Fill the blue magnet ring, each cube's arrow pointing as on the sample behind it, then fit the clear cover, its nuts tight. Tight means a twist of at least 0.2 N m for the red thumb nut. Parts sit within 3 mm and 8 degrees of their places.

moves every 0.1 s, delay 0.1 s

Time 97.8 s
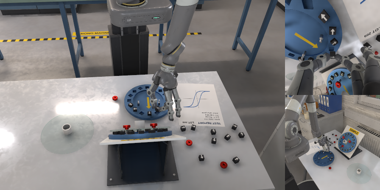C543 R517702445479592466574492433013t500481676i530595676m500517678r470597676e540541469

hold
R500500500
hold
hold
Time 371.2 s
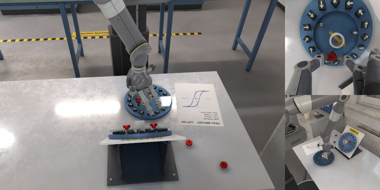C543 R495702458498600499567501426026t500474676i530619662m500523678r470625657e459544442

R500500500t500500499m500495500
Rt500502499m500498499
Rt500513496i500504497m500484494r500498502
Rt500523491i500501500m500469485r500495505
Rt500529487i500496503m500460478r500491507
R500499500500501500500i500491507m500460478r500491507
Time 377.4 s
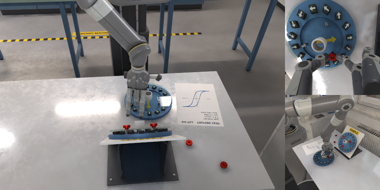C543 R495702457499600501482501402019t500478675i530603673m500520678r470598675e441551447

Rt500520492i500504498m500468485r500499500
Rt500507498i500501499m500488496
Rt500499500i500501500m500501500r500501500
Rt500498500i500499501m500502500r500501500
Rt500497500i500496503m500503500
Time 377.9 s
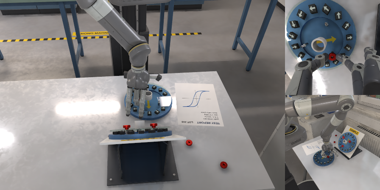C543 R495701457499600501482501402021t500476676i530604673m500521678r470598675e441551447

Rt500497500m500503500
Rt500494500i500510493m500506500r500512492
Rt500495500i500511493m500505500r500519488
Rt500497500i500518487r500520487
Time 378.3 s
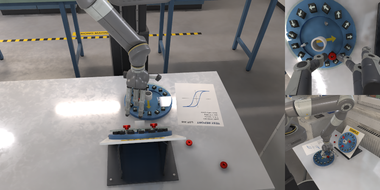C543 R495701457499600501482501402029t500473676i530601675m500525678r470600674e441551447

Ri500511492m500501500r500515489
Rr500509493
Ri500513489
Ri500511491r500504496
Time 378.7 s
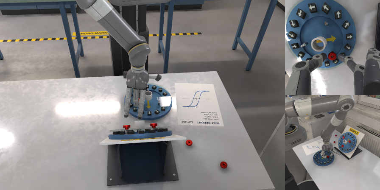C543 R495702457499600501482501402035t500470676i530613666m500528678r470621661e441551447

hold
hold
hold
Ri500501499
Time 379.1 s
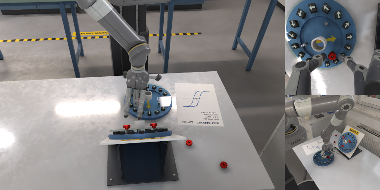C543 R495702457499600501482501402035t500470676i530624658m500528678r470624657e441551447

R500501500
hold
hold
Ri500502498
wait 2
Re515492494
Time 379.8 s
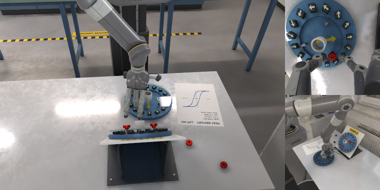C543 R495702457499600501482501402035t500470676i530623659m500528678r470624657e441551447

Re530485489
Re535483488
Re534485490
Re533487492
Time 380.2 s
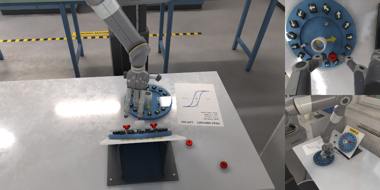C543 R495702457499600501482501402035t500470676i530623659m500528678r470624657e451546444

Re532489493
Re531490494
Re529492496
Re528493497
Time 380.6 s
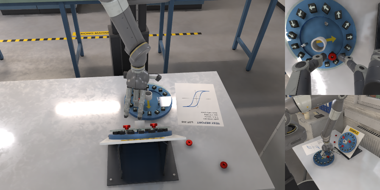C543 R495702457499600501482501402035t500470676i530623659m500528678r470625657e464541441

Re526494497
Re522495498
hold
hold
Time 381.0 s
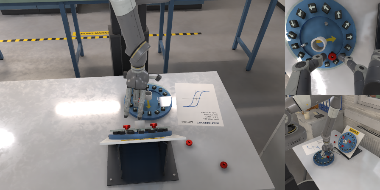C543 R495702457499600501482501402035t500470676i530623659m500528678r470625657e475539440

hold
hold
R500492500
R501482500
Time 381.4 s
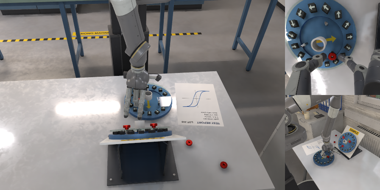C543 R495701457499600501482501402035t500470676i530623659m500528678r470624657e476538440

R504476499
R511475498500499500500
R524481494501498500500
R537489491501497500500
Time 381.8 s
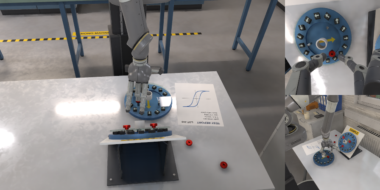C543 R498691456499600501482501402035t500470676i530623659m500528678r470625657e480528443

R545496490500496501500
R547500491500495501500
R547501490500495500500
R545501489500495500500
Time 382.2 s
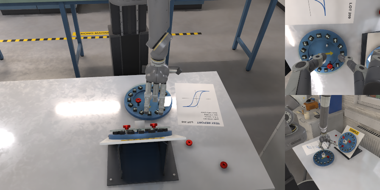C543 R518690452498600501489501401035t500470676i530623659m500528678r470625657e504524447

R540501484500495500500
R537501479500496500500
R533501472500496500500
R528500466499495500500
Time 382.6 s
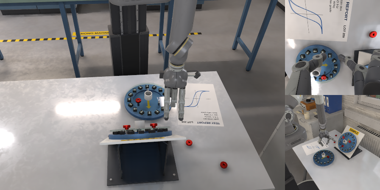C543 R535690444498600502495502400035t500470676i530623659m500528678r470625657e530524456

R523500460499495500500e532514516
R518501456500495500500e524518510
R513500455500495500500e514519503
R508499456499495500500e506517497
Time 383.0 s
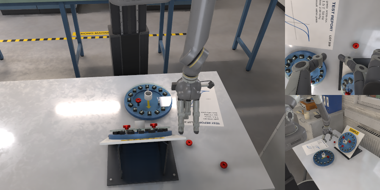C543 R545690426498600502503502400035t500470676i530623659m500528678r470625657e545531463

R506500459499496500500e502517493
R506503463499496500500e500519492
R505508467499497499500e499522491
R504513471499498499500e498524490
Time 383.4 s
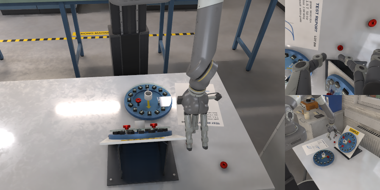C543 R548691409498600501510502400035t500470676i530623659m500528678r470625657e547539461

R502518481499498500500
R500522492499498500500
R500523499499498499500
R500522500
